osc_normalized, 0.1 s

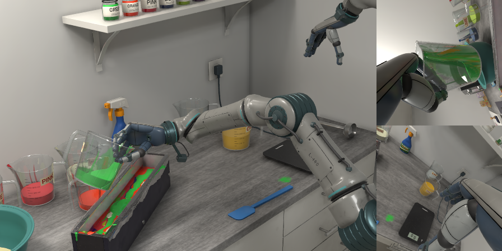R 570 -164 412, 0 0 -100, 99 13 0, 93, tips 15 -10 122, 21 103 119, 4 105 123, -13 105 119, -28 101 98. L 636 486 250, -40 89 -23, -88 -44 -19, 0, tips 15 -40 121, 21 -53 120, 4 -55 122, -12 -59 118, -28 -56 107. Camera -519 1003 854, 78 -49 -38, -55 -84 -4

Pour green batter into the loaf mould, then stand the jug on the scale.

[0.000, 0.000, 0.000, 0.000, 0.000, 0.000, -1.00, 0.000, 0.000, 0.000, 0.000, 0.000, 0.000, 0.000, 0.000, 0.000, 0.000, 0.000, 0.000, 0.000, 0.000, 0.000, -0.009, -0.094, 0.003, -0.091, 0.005, -0.045, 1.00, 0.000, 0.000, 0.000, 0.000, 0.000, 0.000, 0.000, 0.000, 0.000, 0.000, 0.000, 0.000, 0.000, 0.000, 0.000]
